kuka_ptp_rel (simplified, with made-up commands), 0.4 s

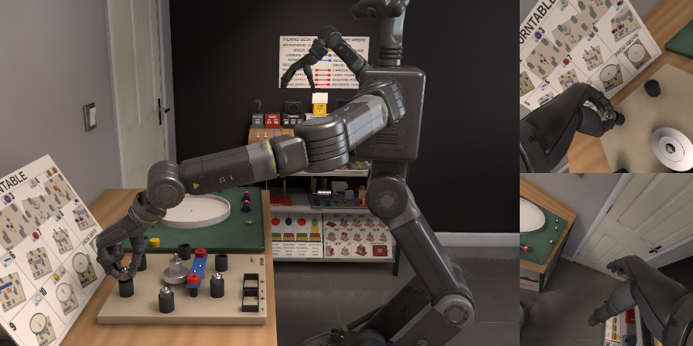R joints 73 87 -30 135 -88 96 -133, 305 -329 353, 0 0 -100, 100 0 0, 96, tips 15 -12 123, 21 106 124, 4 106 125, -13 107 122, -28 104 102. L joints 68 72 -79 52 106 -42 -23, 497 648 77, 0 -1 -100, -100 -9 0, 13, tips 14 -32 125, 24 -61 126, 6 -60 125, -10 -43 56, -22 -42 51. Torso joints 360. Base. Camera 40 1368 524, 23 -93 -28, -97 -24 1

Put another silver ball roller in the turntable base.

L: PTP_REL {A1 -0.96, A2 -0.47, A3 0.22, A4 -0.71, A5 0.69, A6 0.66, A7 -0.76}
L: GRIP(0.0)
